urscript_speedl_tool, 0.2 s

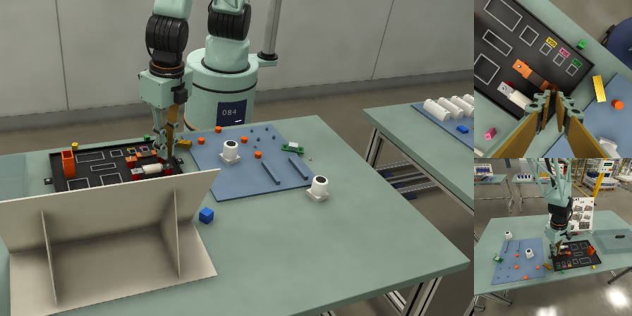R -129 761 1143, 0 100 0, 61 0 80, 13. Base. Camera 1617, 5 56 83, 100 -10 0

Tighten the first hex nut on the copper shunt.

speedl(in_tool([0.002, 0.003, 0.001, 0.00, 0.00, -0.37]), a=5)
rq_move(236)
set_base([0.000, 0.000, 0.00])
